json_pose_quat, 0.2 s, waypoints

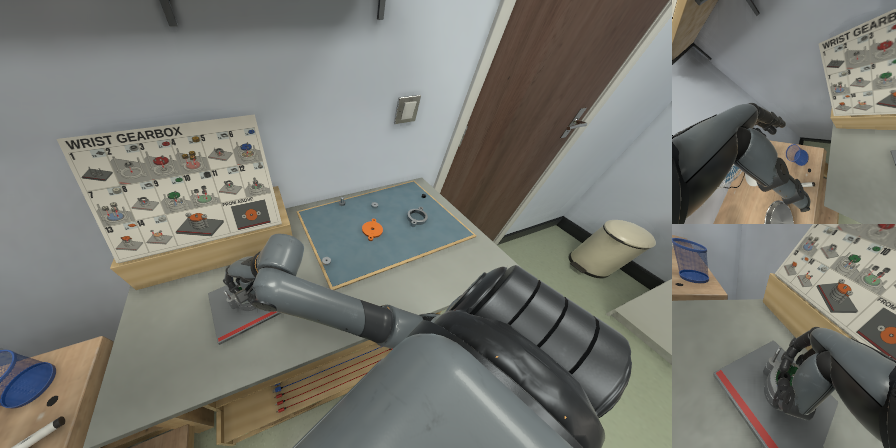R 479 -46 67, -3 26 -97, 97 25 4, 3, tips 18 31 107, 25 57 109, 6 45 63, -14 42 56. L 480 218 432, 0 0 -100, -92 -40 0, 96, tips 17 13 122, 29 -106 123, 6 -107 125, -18 -107 121. Base. Head -38 45. Camera 114 -51 602, 55 -44 -71, -62 -78 0
{"right": {"position": [0.479, -0.046, 0.067], "rotation": [0.091, -0.605, -0.785, -0.094], "gripper": 0.003, "thumb": [0.018, 0.031, 0.107], "index": [0.025, 0.057, 0.109], "middle": [0.006, 0.045, 0.063], "ring": [-0.014, 0.042, 0.056]}, "left": {"position": [0.480, 0.218, 0.432], "rotation": [0.001, 0.835, -0.550, -0.001], "gripper": 0.096, "thumb": [0.017, 0.013, 0.122], "index": [0.029, -0.106, 0.123], "middle": [0.006, -0.107, 0.125], "ring": [-0.018, -0.107, 0.121]}, "base": [0.000, 0.000, 0.000], "head": [-0.671, 0.786]}

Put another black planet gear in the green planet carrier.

{"right": {"position": [0.480, -0.046, 0.066], "gripper": 0.000, "thumb": [0.019, 0.037, 0.105], "index": [0.025, 0.051, 0.106], "middle": [0.006, 0.045, 0.064], "ring": [-0.013, 0.042, 0.056]}, "left": {"rotation": [0.001, 0.835, -0.551, -0.001]}}
